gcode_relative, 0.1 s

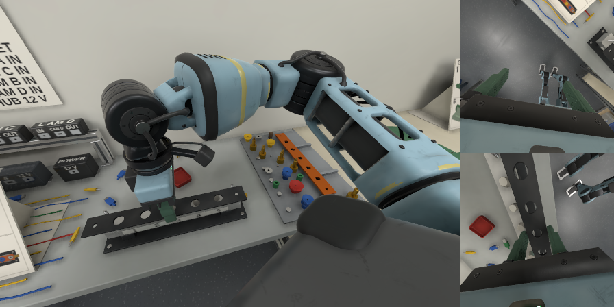R 430 -95 126, 0 0 -100, -91 42 0, 39. L 399 290 291, 0 0 -100, 0 -100 0, 110. Base. Head -40 40. Camera 189 -55 442, 59 -49 -64, -64 -77 0

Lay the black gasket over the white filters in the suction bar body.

T1 G91 G1 X6.7 Y-3.0 Z-1.4 A0.0 B0.0 C0.0 S30.8
